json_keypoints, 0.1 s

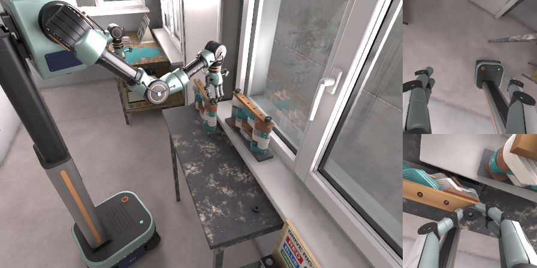R 581 -307 198, 0 2 -100, -2 -100 -2, 19, tips 0 -19 146, 12 17 147, -12 17 147. L 424 327 174, 0 0 -100, 0 -100 0, 126, tips 0 75 145, 12 -74 147, -12 -74 147. Base. Camera -112 -1030 782, 51 59 -62, 76 -65 0
{"right": {"points": [581.6, -309.1, 318.2, 581.6, -287.4, 198.5, 580.9, -326.8, 197.9], "thumb": [0.0, -19.2, 145.7], "index": [11.5, 16.9, 146.6], "middle": [-11.5, 17.5, 146.9]}, "left": {"points": [424.3, 326.6, 294.0, 424.3, 253.5, 174.1, 424.3, 399.6, 174.0], "thumb": [0.0, 75.1, 145.4], "index": [11.5, -74.1, 146.5], "middle": [-11.5, -74.1, 146.5]}, "base": [0.0, 0.0, 0.000]}

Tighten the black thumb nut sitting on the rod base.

{"right": {"points": [580.9, -309.1, 319.2, 585.5, -295.7, 199.4, 576.7, -318.5, 199.0], "thumb": [0.0, -7.8, 141.8], "index": [11.5, 8.8, 143.7], "middle": [-11.5, 10.2, 144.6]}, "left": {"points": [424.0, 326.9, 294.2, 423.9, 253.7, 174.3, 423.9, 399.8, 174.1]}, "base": [0.0, 0.1, 0.000]}
